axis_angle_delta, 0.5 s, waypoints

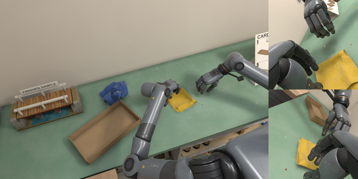R 509 -120 86, 3 17 -99, 15 97 17, 24, tips 17 26 123, 25 67 125, 6 67 124, -14 67 121. L 564 47 83, 10 -27 -96, -28 92 -29, 25, tips 17 -26 123, 25 -67 124, 6 -67 124, -14 -67 121. Camera -50 464 1027, 60 -19 -77, -38 -92 -7

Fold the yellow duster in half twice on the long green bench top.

right position: -0.9 -0.8 -0.2; rotation: 0.02 0.00 -1.00 5.7; gripper: 2.5; thumb: 0.0 0.0 0.0; index: 0.0 0.0 0.0; middle: 0.0 0.0 0.0; ring: 0.0 0.0 0.0
left position: -3.6 2.6 -1.9; rotation: -0.69 -0.22 0.69 16.8; gripper: 2.5; thumb: 0.0 0.0 0.0; index: 0.0 0.0 0.0; middle: 0.0 -0.1 0.0; ring: 0.0 0.0 0.1
